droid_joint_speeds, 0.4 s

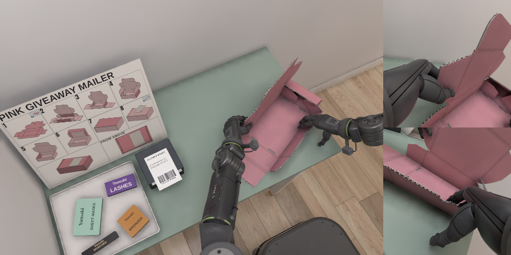R joints 70 37 -109 110 15 -48 92, 478 -40 811, 5 20 -98, 95 30 11, 74, tips 13 -3 104, 18 84 105, 3 84 105, -11 77 102, -24 85 88. L joints 64 55 -95 90 40 4 99, 583 157 891, 11 -84 -54, -99 -9 -7, 0, tips 13 -33 104, 18 -43 105, 5 -42 105, -10 -40 101, -24 -40 92. Torso joints 733. Base. Camera 296 489 1738, 38 -17 -91, -43 -90 0

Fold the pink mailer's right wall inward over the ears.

[-0.10, -0.04, 0.05, 0.13, -0.11, -0.27, 0.13, 0.08, 0.000, 0.000, 0.000, 0.000, 0.000, 0.000, 0.000, 0.000, 0.000, 0.000, 0.000, 0.000, 0.000, 0.000, 0.000, 0.00, 0.00, 0.00, 0.00, 0.00, 0.00, 0.00, 1.00, 0.000, 0.000, 0.000, 0.000, 0.000, 0.000, 0.000, 0.000, 0.000, 0.000, 0.000, 0.000, 0.000, 0.000, 0.000, 0.000, 0.000, 0.000, 0.000]
